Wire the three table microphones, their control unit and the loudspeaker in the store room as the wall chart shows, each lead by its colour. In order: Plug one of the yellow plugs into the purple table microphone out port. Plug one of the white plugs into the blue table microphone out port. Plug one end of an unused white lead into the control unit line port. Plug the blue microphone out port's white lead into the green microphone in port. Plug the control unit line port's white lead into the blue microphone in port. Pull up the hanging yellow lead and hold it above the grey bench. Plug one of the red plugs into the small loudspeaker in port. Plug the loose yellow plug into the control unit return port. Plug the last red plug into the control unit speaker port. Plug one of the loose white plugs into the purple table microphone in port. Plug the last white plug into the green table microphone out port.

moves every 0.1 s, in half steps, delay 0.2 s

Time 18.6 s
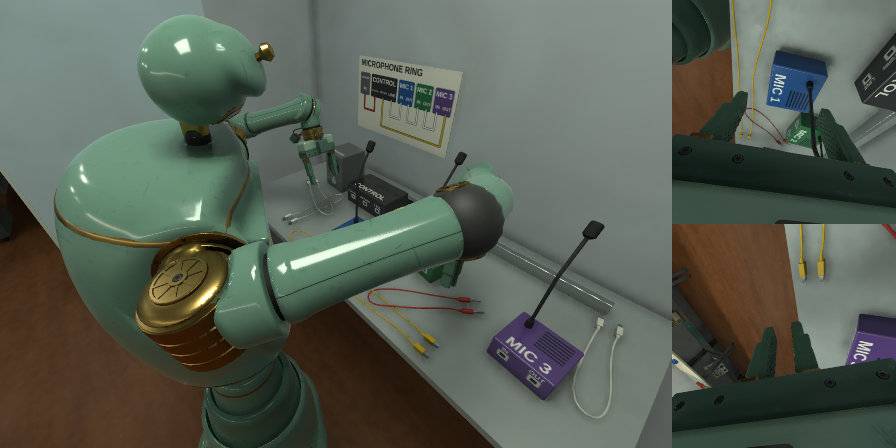C537 R558626361475586456568548556019e536555324 L489619469523594476574499567080e405588490

R500500500
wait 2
R500502498 L498502500
R500512500e501502504 L500512500e498508500
R500530500e503514505 L500528500e500522502
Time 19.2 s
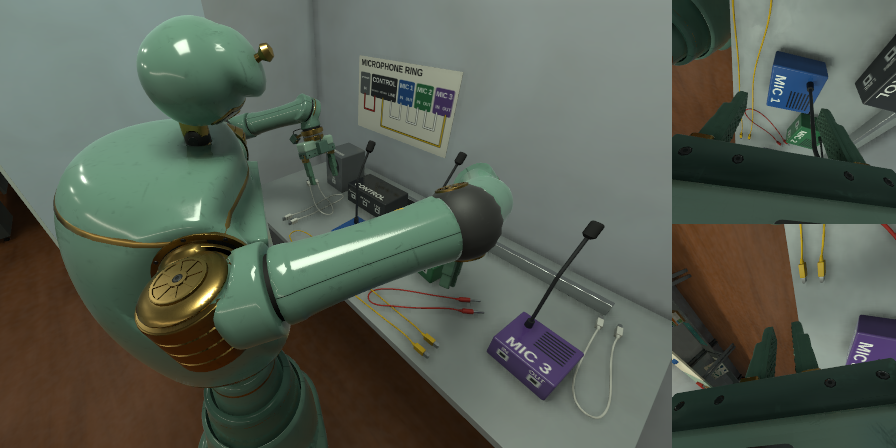C537 R558626362475586456568548556019e536556324 L489619469523594476574499567080e405588490

R500546500e509530504 L500544500e502540500
R502552500e511536502 L502554500e500548498
R500552498e511536502 L501552498500500500500e500548498
R498544499e510532500 L498544499e501546498
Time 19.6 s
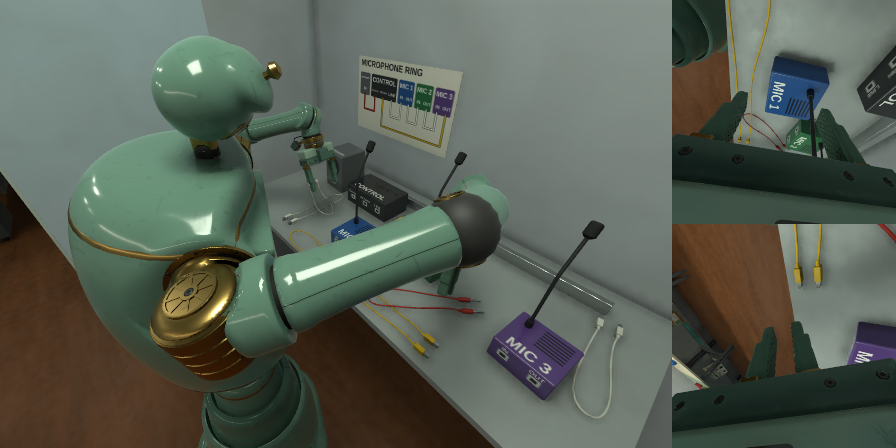C537 R558633362475586455568548556019e537559325 L489625469523594476574500567080e405593490

R500536498e510526500 L498536500e500542498
R500528500e510520500 L498530499e500538500
Re506510499 L498516499e500528500
Le500514500
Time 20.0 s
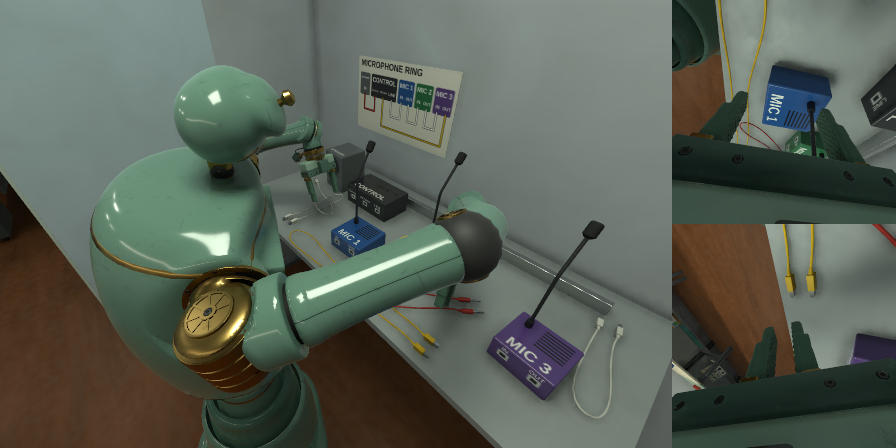C537 R558644361475586455568548556019e540566325 L489636469523594476574499568080e405603490

hold
L498500499500500500500
hold
hold
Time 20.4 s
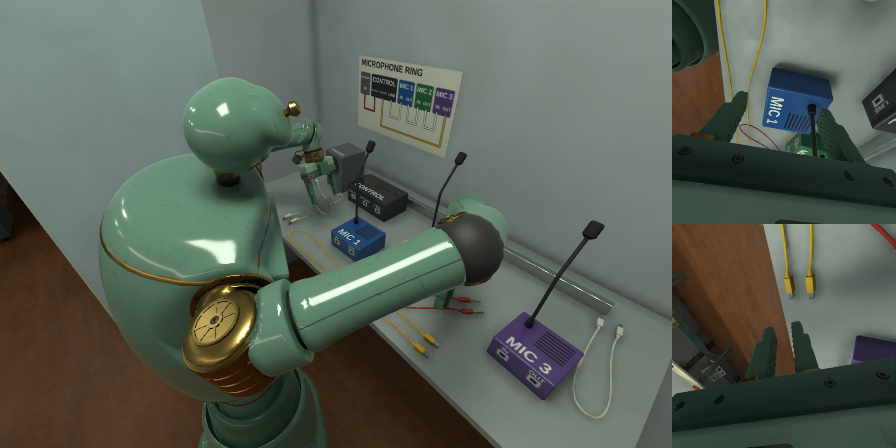C537 R557644362475586456568548556019e541567325 L489637469523594476574499567080e405606490

R500524498e505520497
R500558498e513554495
R500578498
R500580498502500500500
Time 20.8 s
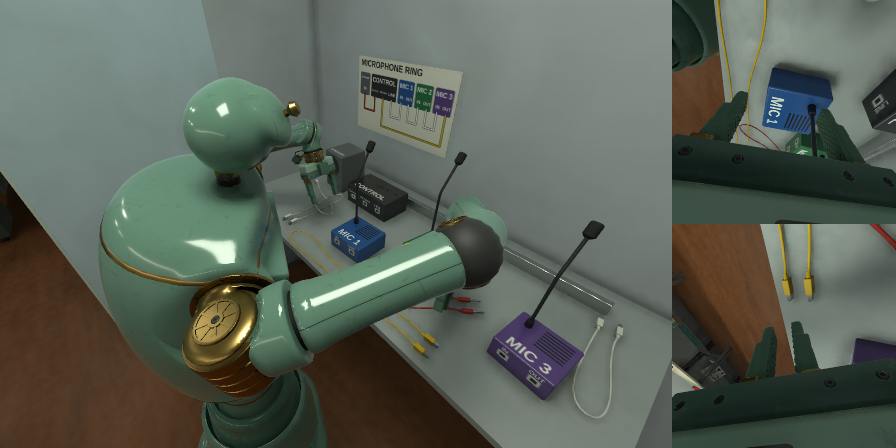C537 R557648361475586456568548556019e541569325 L489637469523594476574499567080e405606490

R498572499
R498562500
R500540500e501534504
Re501518498
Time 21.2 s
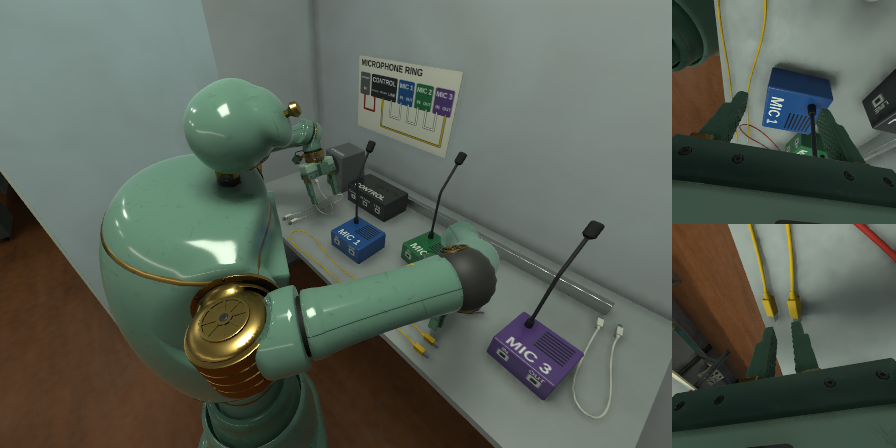C537 R557664361475586456568548556019e543582326 L489637469523594476574499567080e405607490

hold
hold
R499520502500502500500
R499538502500504500500
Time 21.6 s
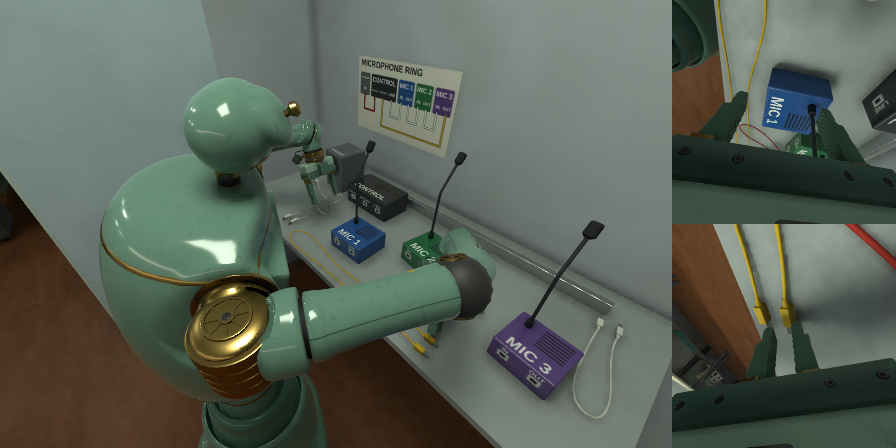C537 R558668361475586456568548556019e543586326 L489637469523594476574499567080e405606490

R498536500
R500520500
R497508497
R492506494
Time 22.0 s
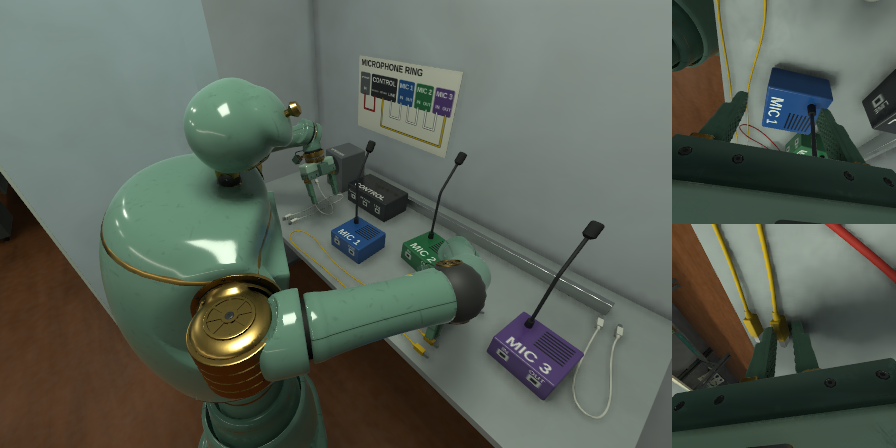C537 R557674362474586456569548555019e542591327 L489637469523594476574499567080e405606490

R489508490
R489508490
R491510490504500493500
R494510493509500488500
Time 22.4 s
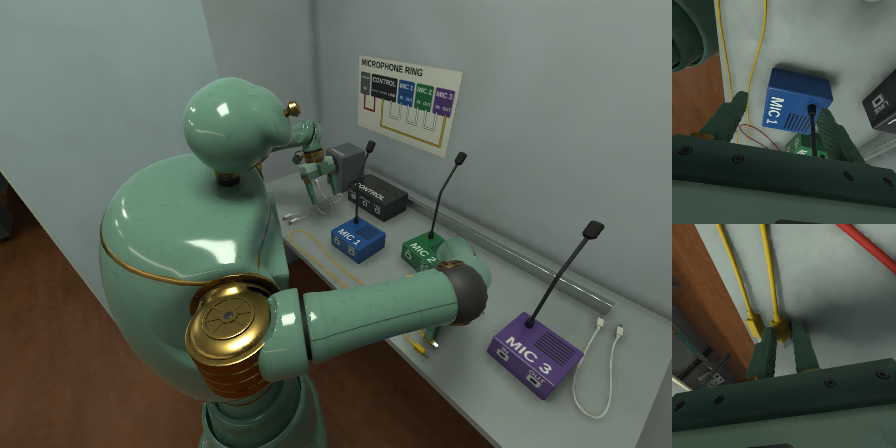C537 R556674360474586456568548555020e543590326 L489637469523594476574499567080e405606490

R497508497516500480500
R497508497523500474496
R497508497526500471500
R499508496524500472500
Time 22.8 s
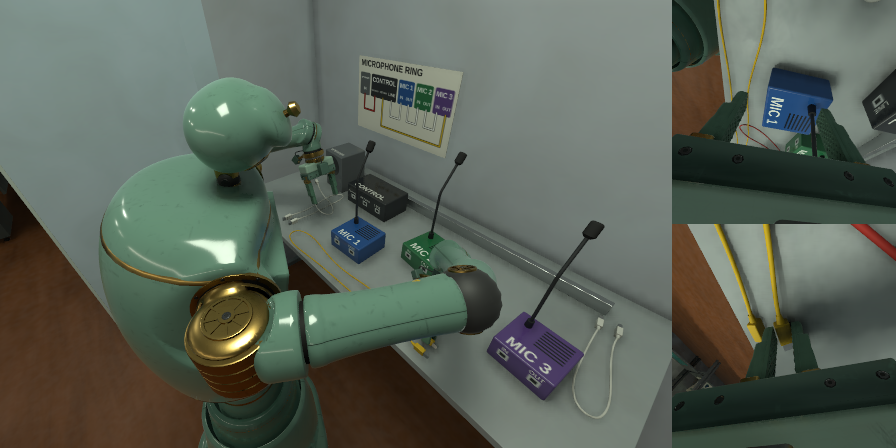C537 R555675360485592464573535558018e544587321 L489637469523594476574499567080e405606490

R499508496524500472500
R497508497523500474500
R497508497515500484500
hold
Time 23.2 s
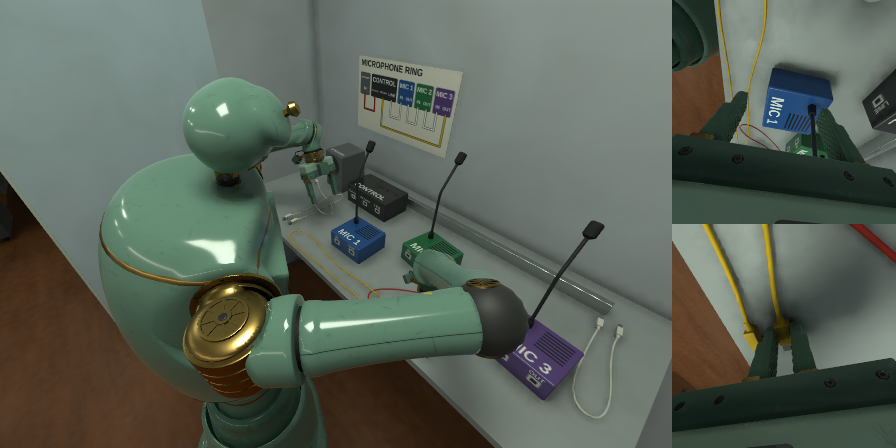C537 R555675359506598482578507563016e546582309 L489637469523594476574499567080e405606490

R497506497500502502492
R497506497499502502492
R497506497499500502492
hold
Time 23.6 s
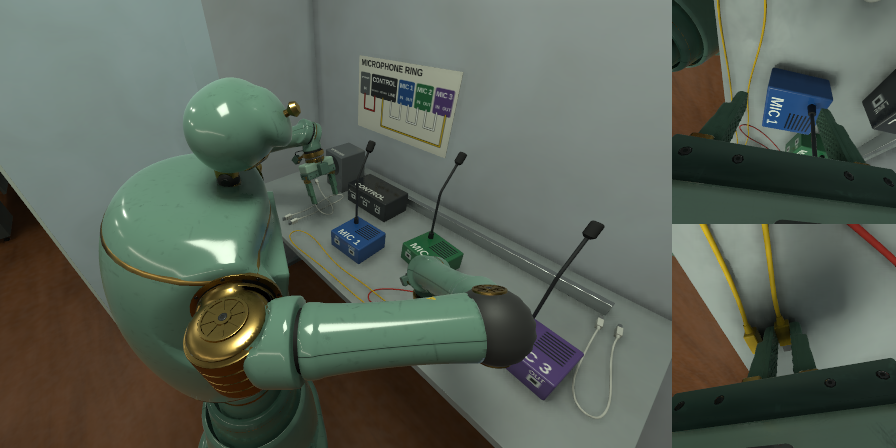C537 R555676359511599487578500562015e546581306 L489637469523594476574499567080e405606490

hold
hold
R516484480500496502500
R534466463502488501500
R550460451506478501500
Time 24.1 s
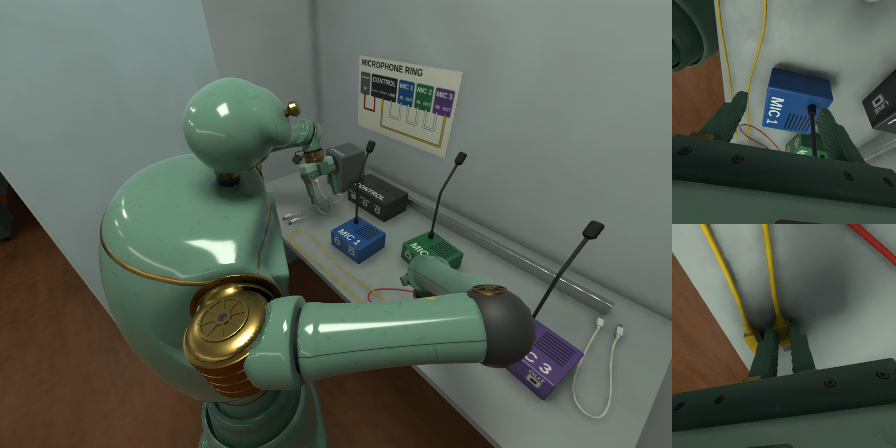C537 R555675359510599486578501563015e546581306 L489637469523594476574499567080e405606490

R555466446506470501500
R561472445506466501500
R557480447506460501500 L500500500
R535488467499434502500
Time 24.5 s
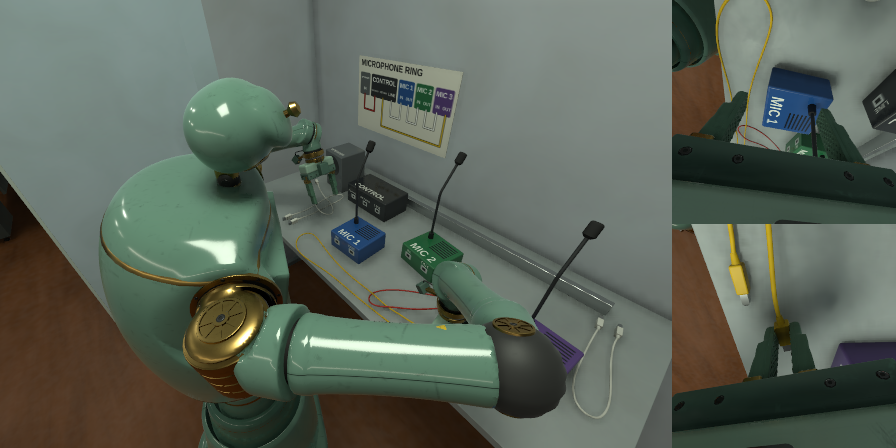C537 R564668350511599492568499574015e545579292 L489637469523594476574499567080e405606490

R511494487490406502500
R500498500486394501500
R503500497488398501500
R527496475494422499500
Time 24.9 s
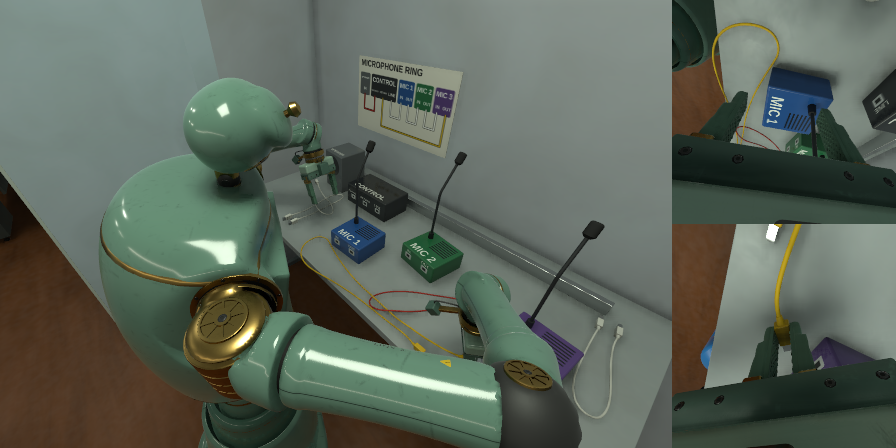C537 R572665343512599497515502599015e543581281 L489637469523594476574499567080e405606490

R551492455504448499500
R563492446508462498500
R565500446507466496500
R562512457505472495500
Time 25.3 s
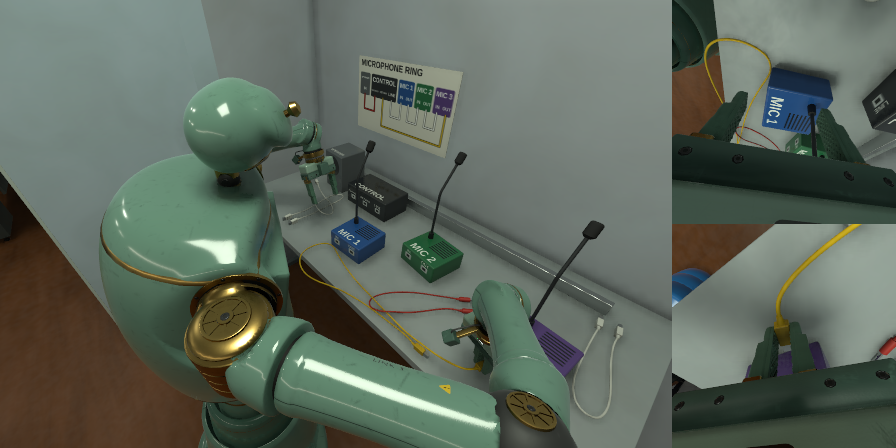C537 R579664337513599502464503593015e541584276 L489637469523594476574499567080e405606490

R555522464505478495500
R534516480
hold
hold
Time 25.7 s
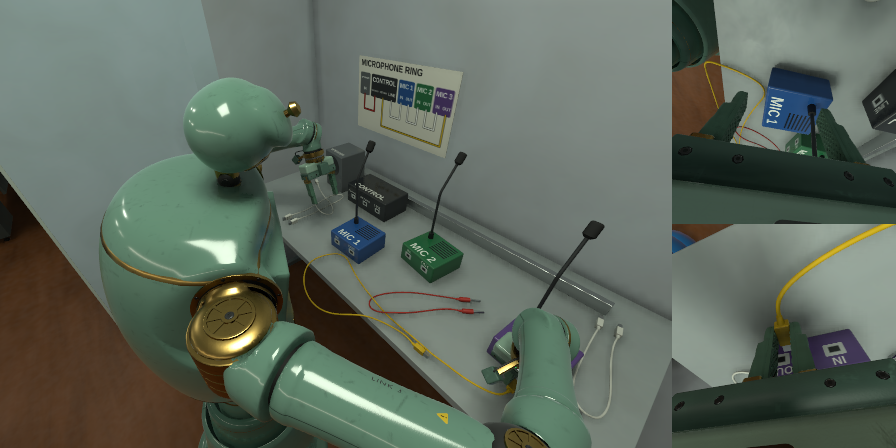C537 R591668328515599508447501585015e539589270 L489637469523594476574499567080e405606490

hold
R500500500500498500500
hold
hold
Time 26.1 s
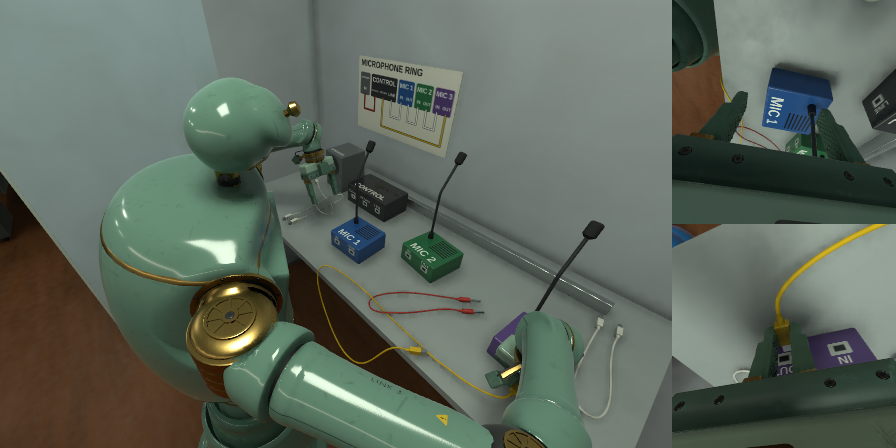C537 R592668328516598508447501585015e538590270 L489637469523594476574499567080e405606490

hold
hold
hold
hold
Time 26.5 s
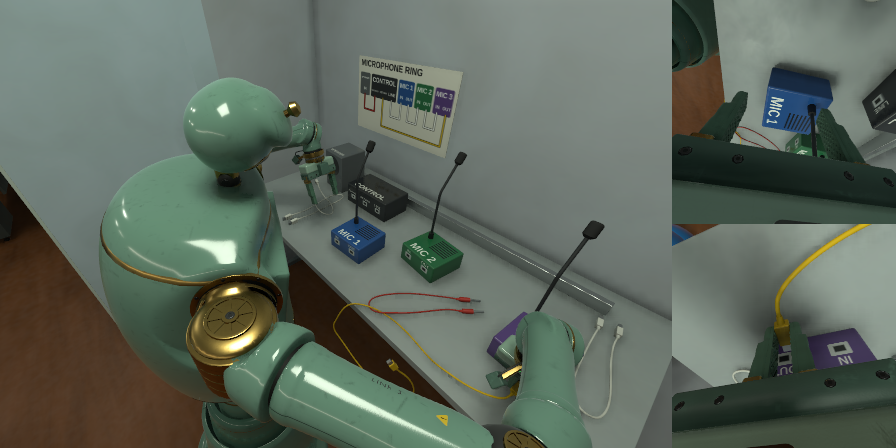C537 R592668328515598508446501584015e538590270 L489637469523594476574499567080e405606490

hold
hold
hold
hold
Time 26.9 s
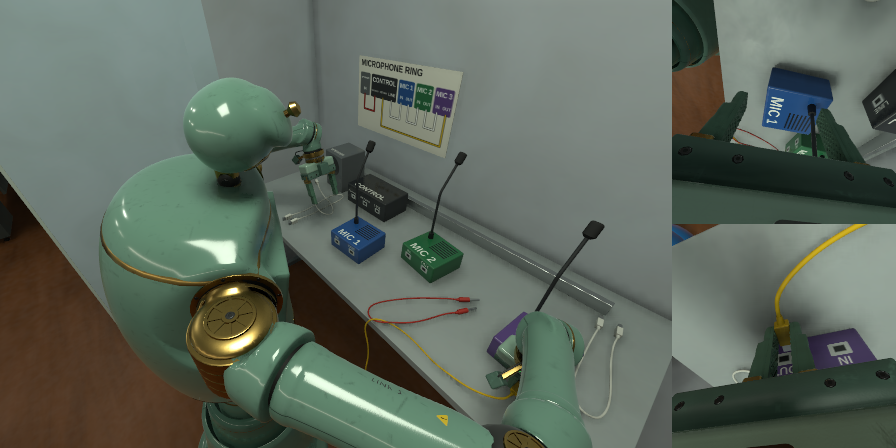C537 R592668328515598508446501584015e538590270 L489637469523594476574499567080e405606490

hold
hold
hold
hold
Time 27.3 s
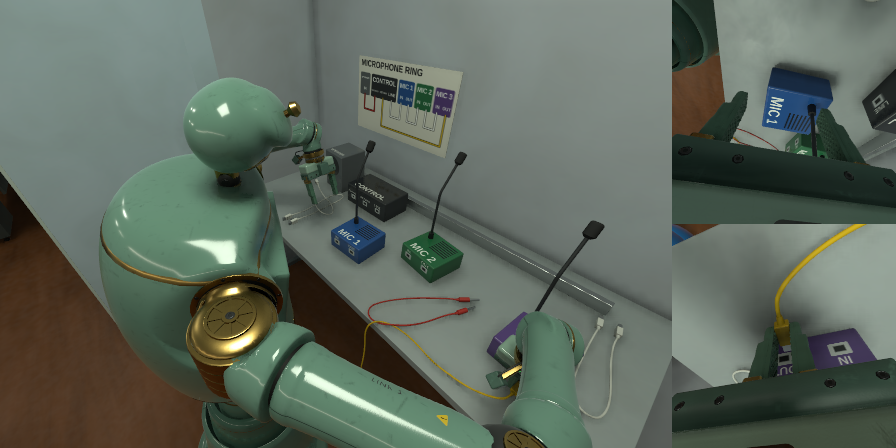C537 R592668328515598508446501584015e538590270 L489637469523594476574499567080e405606490

hold
hold
hold
hold
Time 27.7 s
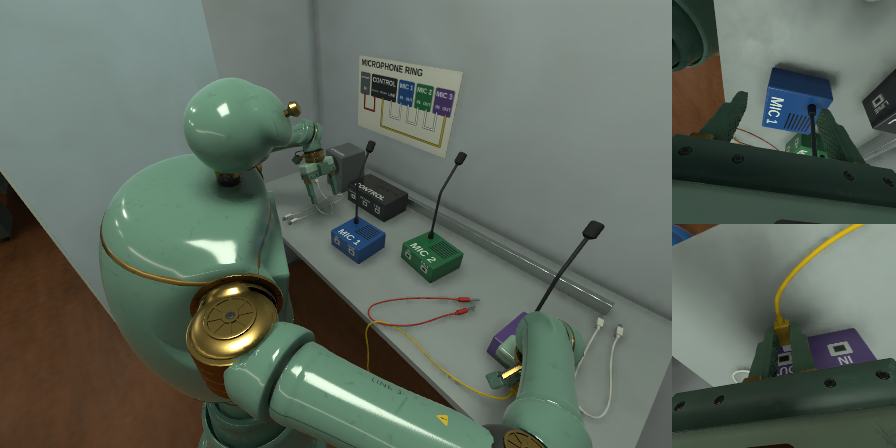C537 R592668328515598508446501584015e538590270 L489637469523594476574499567080e405606490

R512500497500498502500
R524502496
R522502499
R514500505500500500500
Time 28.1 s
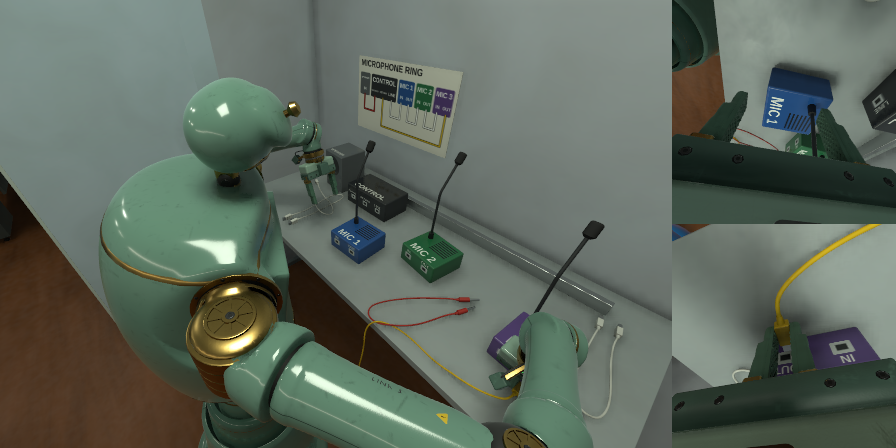C537 R593668327514599509445501584015e539591271 L489637469523594476574499567080e405606490

R510498506
R510500506
R510502508
R510504508
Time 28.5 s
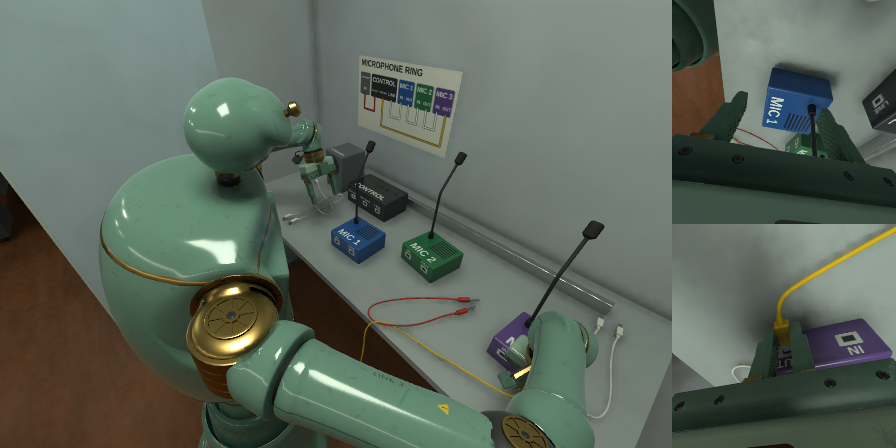C537 R597668328514599509445500584015e540592274 L489637469523594476574499567080e405606490

R510508508
R510510508
R512510509
R514510509
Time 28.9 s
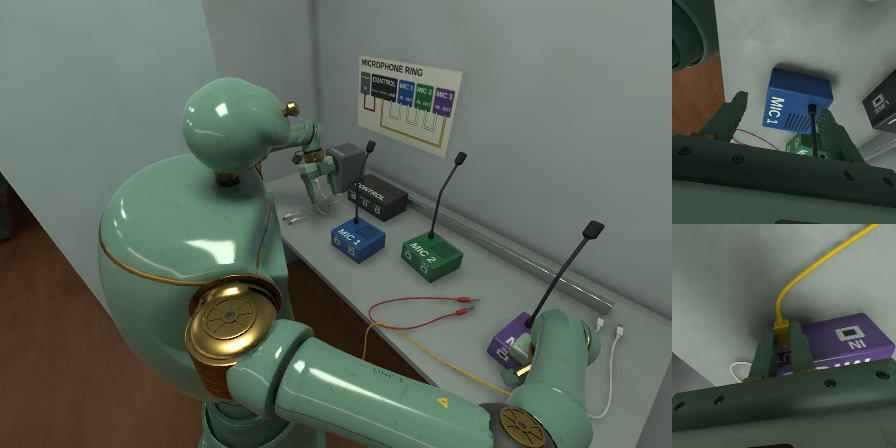C537 R598668329514599509446500584015e541592276 L489637469523594476574499567080e405606490

R510510508
hold
R505506503
R500502500
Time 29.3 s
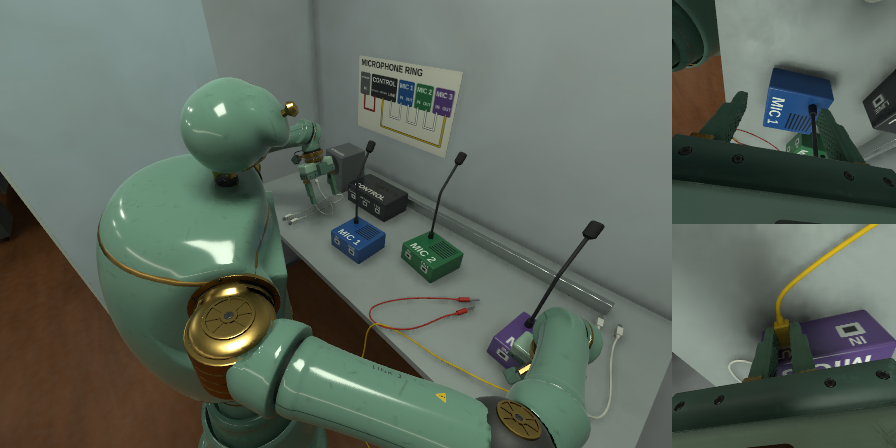C537 R599668330514599509445500584015e541593278 L488637469523594476574499567080e405606490

R498500499
R496500499
hold
hold
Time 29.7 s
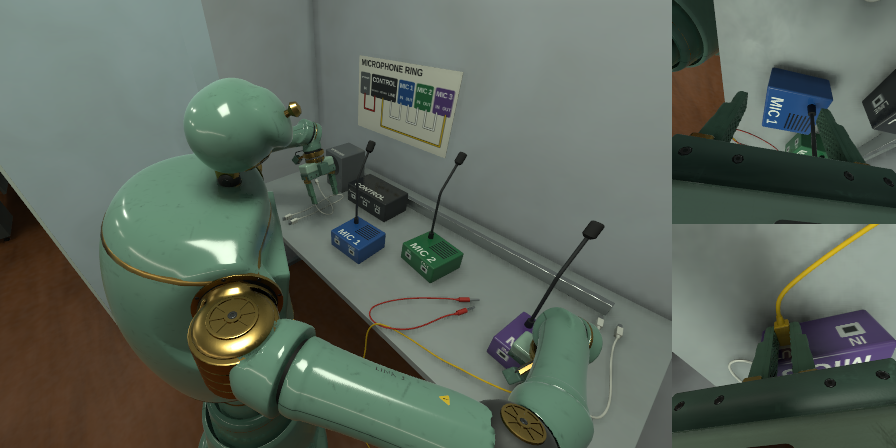C537 R599668330514599509445500584015e541592277 L489637469523594476574499568080e405606490

hold
hold
hold
hold
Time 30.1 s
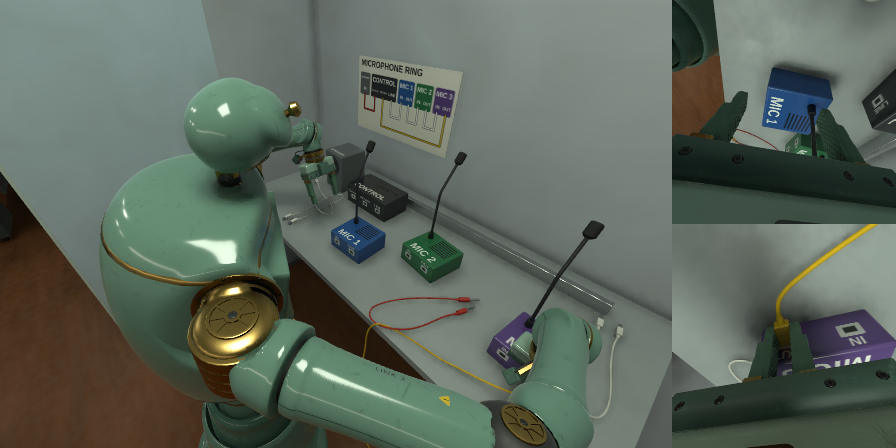C537 R599668330515599509445500584015e541592277 L489637469523594476574499567080e405606490

R496500499500500502515
R496500499500500502512
hold
hold
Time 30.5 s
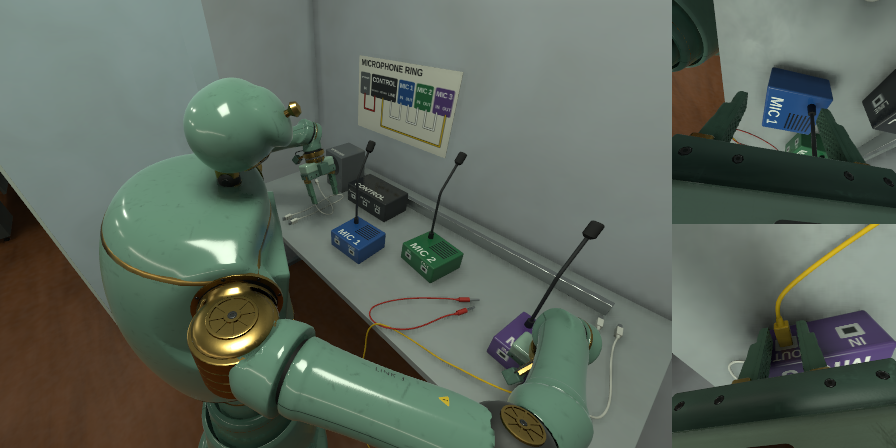C537 R599668330514599509445500584029e541592276 L489637469523594476574499567080e405606490

R500500500
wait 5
R498498499
hold
R500498498
hold
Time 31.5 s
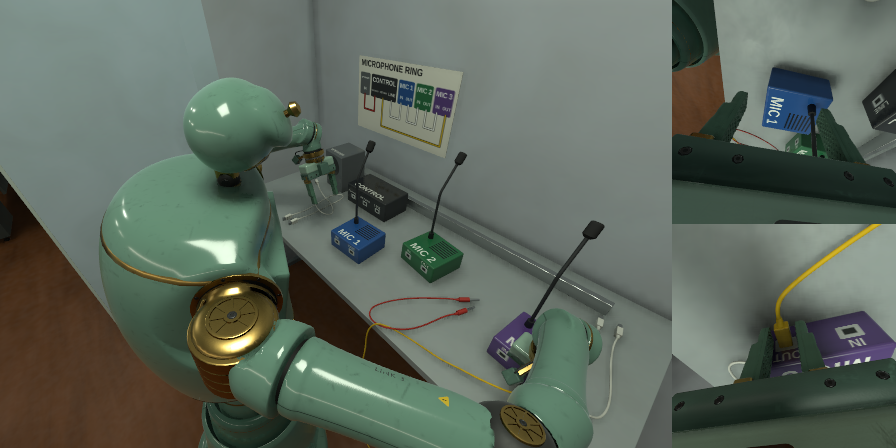C537 R599668330514599509445500584027e541592276 L489637469523594476574499567080e405606490

hold
R485460495e496470484 L529536499
R471420488499500502500 L557572499
R461402484497500505500 L564584499
R455406484496500507500 L551576500
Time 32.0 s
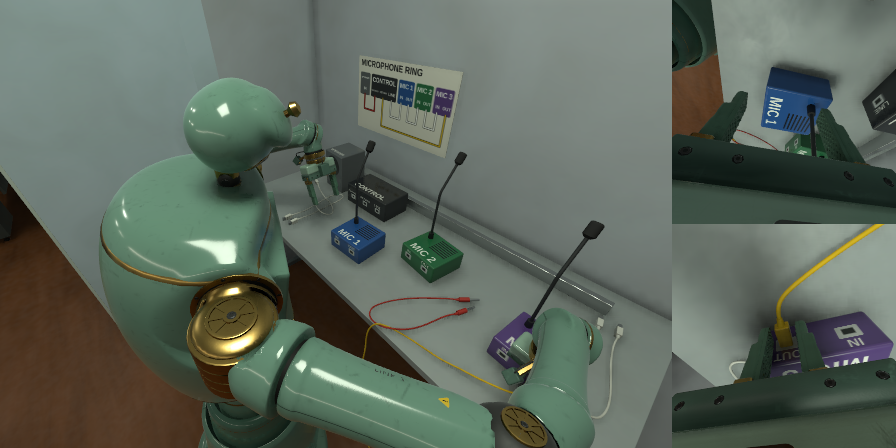C537 R598665329514599509445500584027e541590275 L492640469523594476574500567080e407606491

R450406481496500507500 L529546501
R445410478496500507500 L509514502
R436414474494498508500
R430422471494500508500 L500500500500500498500
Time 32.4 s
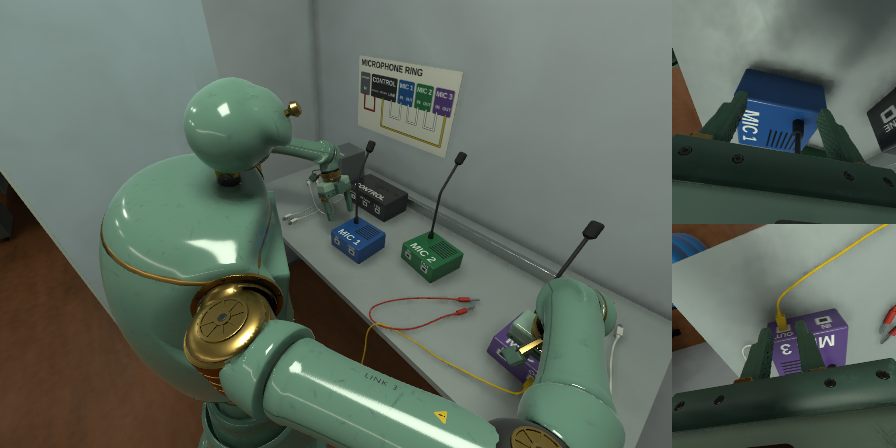C537 R589645326511599507446500584027e536579267 L502655469522595476574500567080e417594496

R424432467496500507500
R419442462496500507500e456470455
R411460455494500508500e452480452 Le498498500
R408484452494500508500e451500448
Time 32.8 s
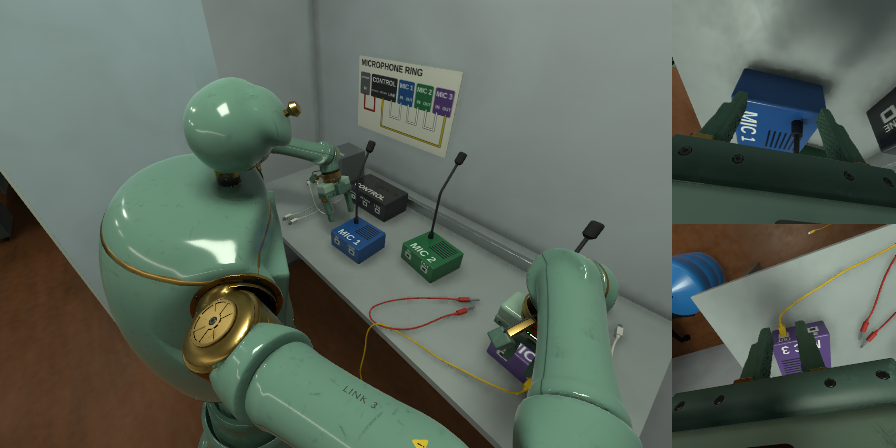C537 R574628320507600503445501584027e529571257 L502656469523594475574500567080e417595496

R419520453496500509500e456520451
R435548458496500509500e464530459
R461540474
R486514491
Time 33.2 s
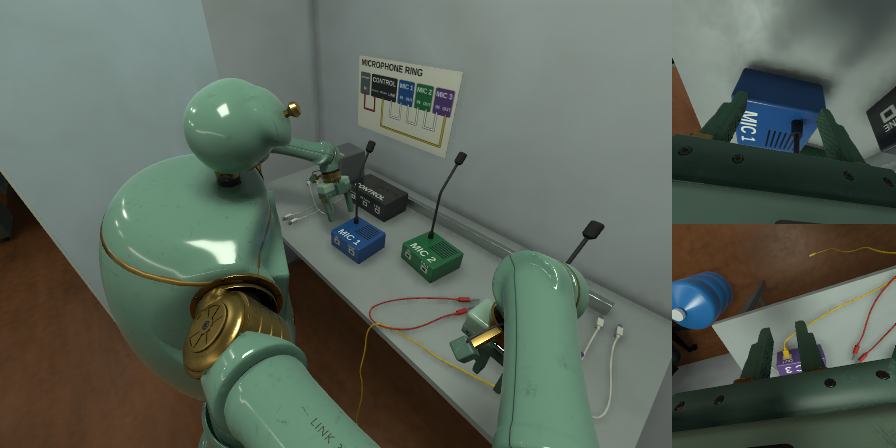C537 R556625310503600500445501584027e518570246 L502656469523594475574499567080e417594496

hold
hold
L500530500
L500556502
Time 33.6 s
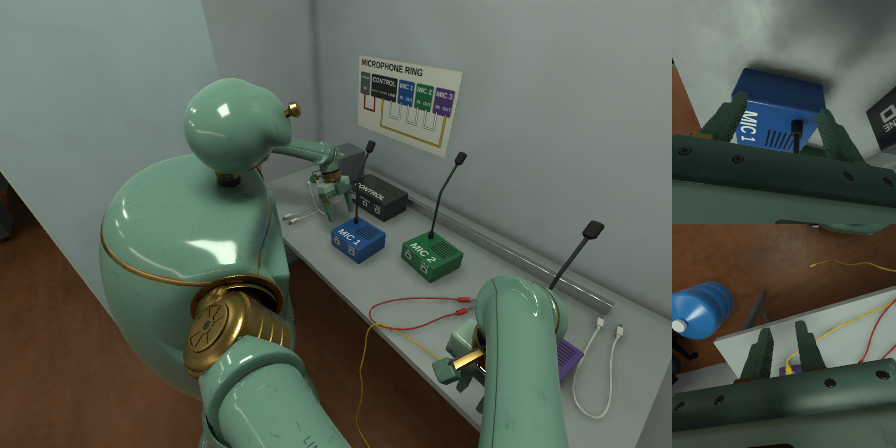C537 R552630307501600499445501584027e516573243 L502656469523594476574499567080e417594496

L501552504
L500538502
L500544498
L501552496
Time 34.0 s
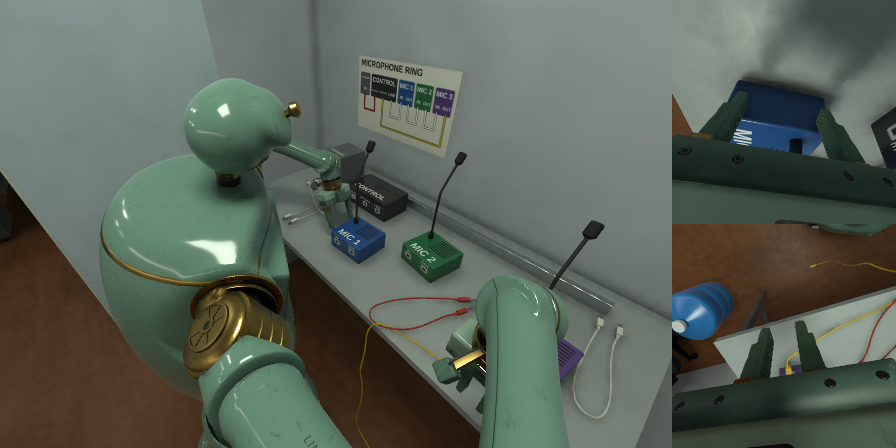C537 R552630307500600499445501584027e516573243 L503664469523594475574500567080e421588497

L508536492
L513512487
L521500475
L532496460
